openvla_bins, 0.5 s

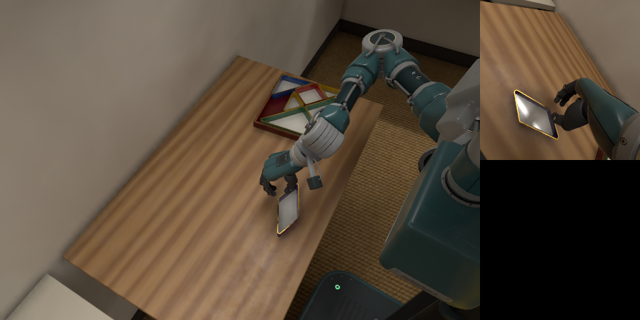R 107 79 960, 15 59 79, -98 1 18, 20, tips 15 29 124, 24 65 125, 6 65 125, -10 40 66, -21 39 59. Camera 908, -3 -59 -81

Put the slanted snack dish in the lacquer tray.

127 154 135 128 127 126 54 128 128 128 128 128 128 128 128 128 128 128 128 128 128 128
